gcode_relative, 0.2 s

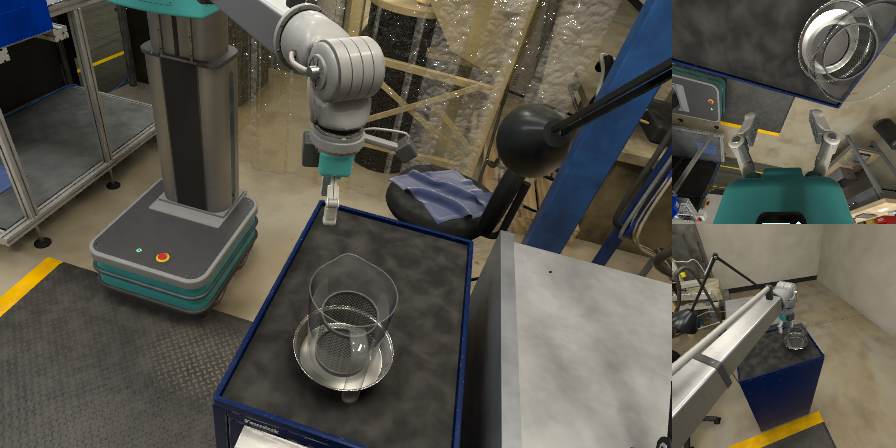R 746 754 220, 0 0 -100, 94 35 0, 55. Camera 1250 860 609, -76 -14 -63, -27 95 12

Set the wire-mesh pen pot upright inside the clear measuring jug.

G91 G1 X-10.1 Y-10.3 Z0.0 A0.0 B0.0 C0.0 S70.0
